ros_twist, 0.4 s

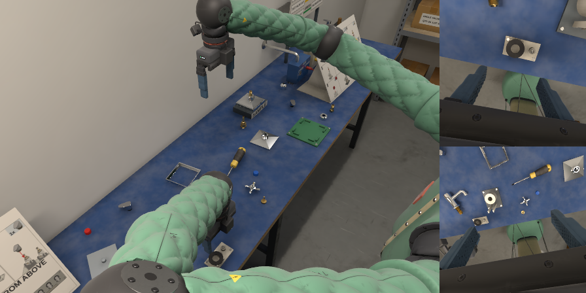R 740 8 447, 0 0 -100, 0 -100 0, 110. L 558 268 150, 0 0 -100, -1 -100 0, 76. Base. Camera 232 652 965, 45 -57 -68, -80 -60 -3

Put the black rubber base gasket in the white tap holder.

right_twist: {linear: {x: 0.000, y: -0.001, z: 0.000}, angular: {x: 0.00, y: 0.00, z: 0.00}}
right_gripper: {position: 0.110}
left_twist: {linear: {x: 0.017, y: -0.004, z: -0.107}, angular: {x: 0.00, y: 0.00, z: 0.00}}
left_gripper: {position: 0.060}
cmd_vel: {linear: {x: 0.000, y: 0.000}, angular: {z: 0.000}}
